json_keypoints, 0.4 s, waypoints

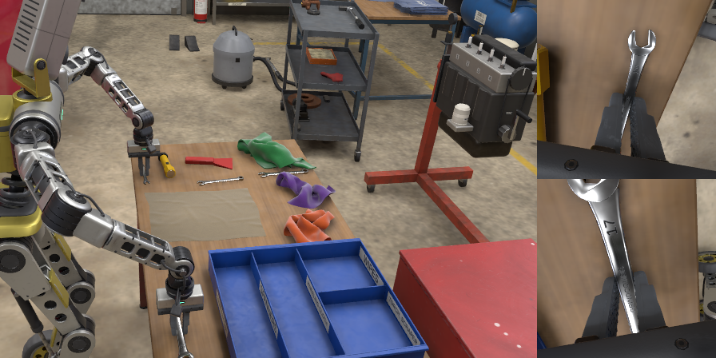R 386 -516 12, 0 -1 -100, -100 -2 0, 17. L 354 311 13, 0 0 -100, -100 -4 0, 10. Base. Camera 244 -1706 1130, 24 84 -49, 97 -24 7
{"right": {"points": [386.2, -514.8, 132.1, 404.5, -515.1, 12.1, 367.4, -515.9, 12.2]}, "left": {"points": [353.7, 310.7, 133.2, 339.1, 310.4, 13.1, 368.9, 311.7, 13.2]}, "base": [0.0, 0.0, 0.000]}

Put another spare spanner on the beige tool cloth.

{"right": {"points": [386.3, -514.9, 163.1, 396.2, -515.2, 43.1, 375.9, -515.9, 43.2]}, "left": {"points": [353.8, 310.6, 142.1, 343.8, 310.6, 22.1, 364.2, 311.5, 22.2]}}
